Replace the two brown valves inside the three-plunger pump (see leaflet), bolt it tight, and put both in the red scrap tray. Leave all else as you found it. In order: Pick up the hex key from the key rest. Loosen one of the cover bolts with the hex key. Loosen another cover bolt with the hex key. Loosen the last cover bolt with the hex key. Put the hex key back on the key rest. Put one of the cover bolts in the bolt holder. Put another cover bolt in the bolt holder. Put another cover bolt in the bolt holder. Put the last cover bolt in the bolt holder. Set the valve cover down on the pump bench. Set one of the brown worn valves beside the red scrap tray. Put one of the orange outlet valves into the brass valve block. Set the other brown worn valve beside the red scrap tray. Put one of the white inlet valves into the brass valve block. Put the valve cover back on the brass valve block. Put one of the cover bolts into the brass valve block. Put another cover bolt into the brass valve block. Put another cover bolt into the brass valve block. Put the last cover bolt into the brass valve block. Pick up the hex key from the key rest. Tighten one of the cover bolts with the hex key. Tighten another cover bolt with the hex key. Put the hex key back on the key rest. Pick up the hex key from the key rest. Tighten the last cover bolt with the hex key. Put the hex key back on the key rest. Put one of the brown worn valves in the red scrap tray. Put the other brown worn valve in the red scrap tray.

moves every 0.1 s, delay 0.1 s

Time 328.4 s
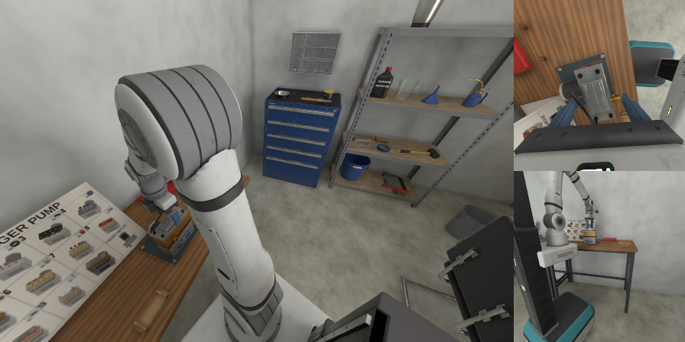C541 R421632339496600499584503446083e481521290 E449540

R513500499
hold
hold
R516501495500511497500
R519500491500517497500
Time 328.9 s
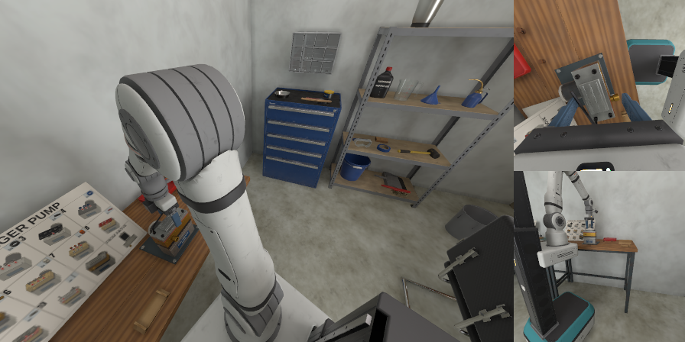C541 R421632338496600499584503445083e482521289 E449540

R519500492499515497507
hold
R514501497
R514501497
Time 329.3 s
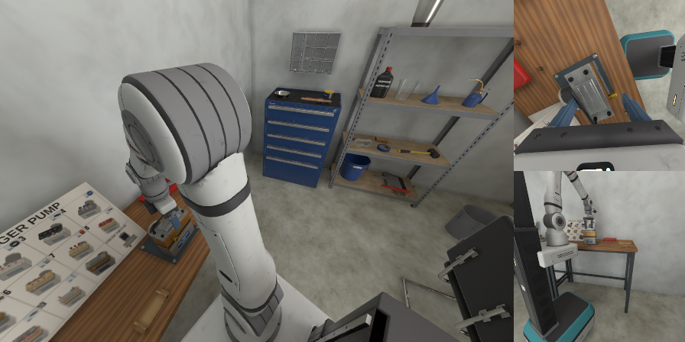C541 R422632337495600500576504435083e484521288 E449540

hold
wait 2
R516501492499510497500
R518502488499516497500
R518502488499514497500
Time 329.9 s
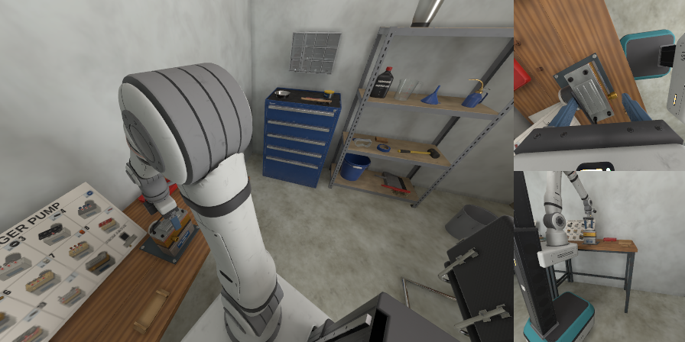C541 R423632335495600501572504431083e485520286 E449540

hold
hold
hold
R516502488497511497500
